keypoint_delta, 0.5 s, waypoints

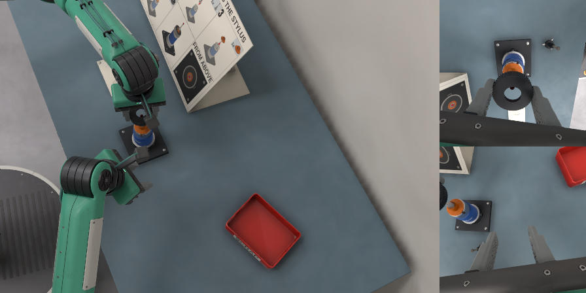R -61 1048 352, 41 86 31, 61 0 -79, 46. L -67 1051 509, 2 100 2, -98 2 -20, 54. Camera 1232, 10 92 38, 99 -11 0

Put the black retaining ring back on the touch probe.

R502500496500500498499500497 L501556501506498500489500497
